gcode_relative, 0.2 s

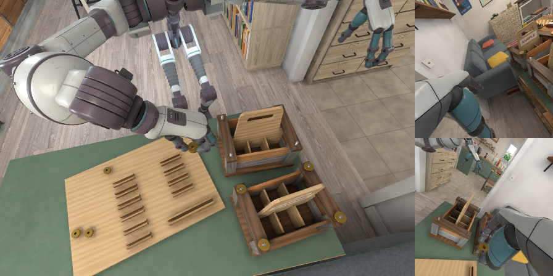R 831 -140 1061, 0 0 -100, 29 96 0, 19, tips 20 36 153, 33 74 154, 9 76 155. L 679 498 1046, 0 1 -100, -100 -1 0, 119, tips 21 14 152, 30 -130 154, 6 -130 154. Camera 1088 -155 1523, -49 11 -86, 34 94 -7

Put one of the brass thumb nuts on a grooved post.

T1 G91 G1 X-1.6 Y38.4 Z-11.1 A0.1 B0.1 C2.7 S4.0
T1 M100 (thumb) 0.9 0.7 0.1
T2 G91 G1 X0.1 Y0.0 Z0.0
